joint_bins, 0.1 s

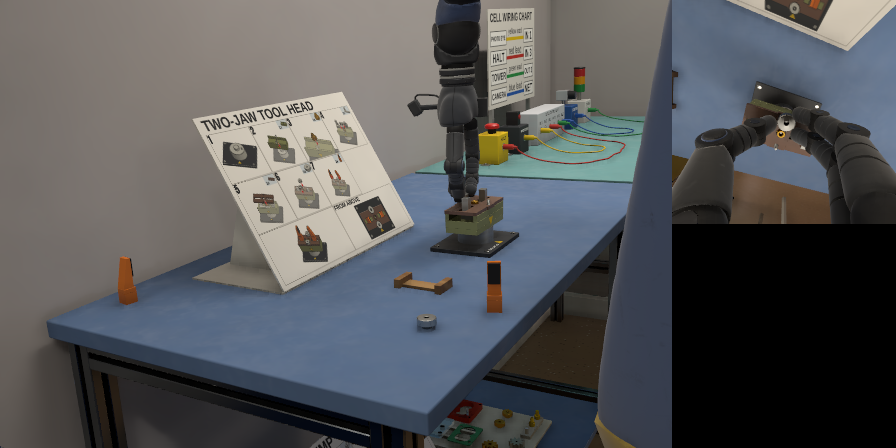R joints 129 28 -144 102 -51 27 -154, 800 -261 963, 0 0 -100, 64 -76 0, 19, tips 0 -21 176, 15 20 178, -15 20 178. Torso joints 631. Camera -172 577 1233, 83 -50 -25, -53 -85 -7

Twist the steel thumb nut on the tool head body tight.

128 128 128 128 128 128 128 22 128 131 128 128 124 128 128 124 128 128
